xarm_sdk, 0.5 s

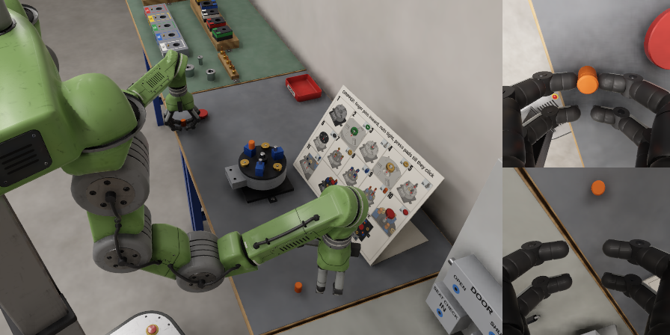R 425 -398 100, 0 0 -100, 76 65 0, 29, tips 18 -23 130, 18 23 131, -18 23 131, -18 -22 130. L 538 378 6, 0 0 -100, 85 -53 0, 15, tips 18 16 131, 18 -15 131, -18 -13 131, -18 13 131. Base. Camera -75 -721 1012, 46 55 -70, 76 -65 -1
right.set_servo_cartesian([424.5, -398.2, 99.7, -179.9, -0.1, 130.6])
right.set_gripper_position(197)
right.move_thumb(18.5, -22.6, 130.4)
right.move_index(18.4, 22.6, 130.9)
right.move_middle(-18.4, 22.7, 130.8)
right.move_ring(-18.4, -22.5, 130.4)
left.set_servo_cartesian([538.3, 378.2, 5.8, 179.8, 0.2, 58.2])
left.set_gripper_position(103)
left.move_thumb(18.5, 16.5, 131.2)
left.move_index(18.4, -14.8, 131.4)
left.move_middle(-18.4, -12.9, 130.7)
left.move_ring(-18.4, 12.5, 131.1)
base.move(0.0, 0.0, 0.0)

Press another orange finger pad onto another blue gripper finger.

right.set_servo_cartesian([424.6, -397.9, 99.7, -179.9, -0.1, 130.6])
right.set_gripper_position(196)
right.move_thumb(18.5, -23.0, 130.7)
right.move_index(18.4, 23.0, 131.3)
right.move_middle(-18.4, 22.9, 130.0)
right.move_ring(-18.4, -22.2, 130.7)
left.set_servo_cartesian([538.4, 378.1, 5.5, 179.8, 0.2, 58.1])
left.set_gripper_position(106)
left.move_thumb(18.5, 15.2, 130.0)
left.move_index(18.4, -14.6, 130.1)
left.move_middle(-18.4, -7.7, 129.8)
left.move_ring(-18.4, 6.3, 129.6)
base.move(-0.1, 0.0, 0.0)
